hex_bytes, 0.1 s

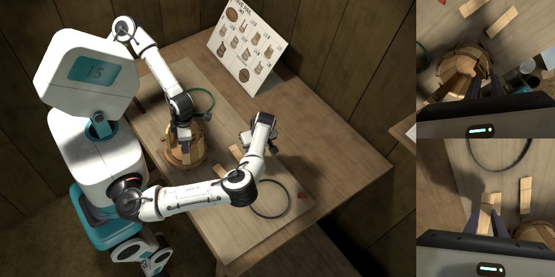R 180 1208 751, -4 98 18, -94 3 -33, 32. L -84 1153 732, -1 100 0, 13 0 -99, 25. Base. Camera 1299, 0 83 56, 100 0 0

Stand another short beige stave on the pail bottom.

7E28AD774821732853FFF803802767800800800CED800800800
